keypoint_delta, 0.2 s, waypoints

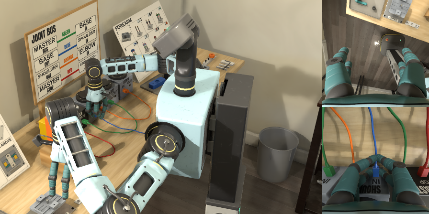R -246 1169 1710, 4 100 -2, -51 0 -86, 0, tips 18 -2 131, 19 7 132, -19 14 130, -19 -12 130. L -239 909 1015, 0 100 0, 25 0 97, 112, tips 19 66 131, 19 -66 131, -19 -66 131, -19 66 131. Base. Camera 1221, 1 55 84, 100 -2 0

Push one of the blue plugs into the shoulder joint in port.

R501500501505500505497500492t500483500i500513499m500506501r500492501 L501499499499500500499500500 B500500500
